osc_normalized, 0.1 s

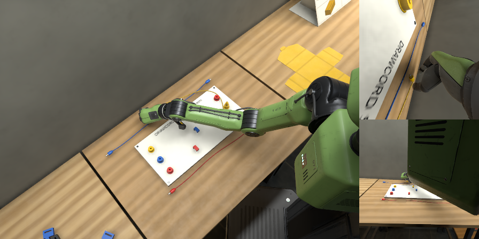R 665 -336 31, 38 -63 -68, 86 51 0, 16, tips 15 25 125, 16 69 126, 6 43 74, -10 40 66. Base. Camera 369 298 1104, 12 -49 -86, -99 -13 -6

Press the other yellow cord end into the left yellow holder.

[0.000, -0.006, -0.023, 0.000, 0.000, 0.000, 0.67, 0.000, 0.000, 0.000, 0.000, 0.000, 0.000, 0.000, 0.000, 0.000, 0.000, 0.000, 0.000, 0.000, 0.000, 0.000]
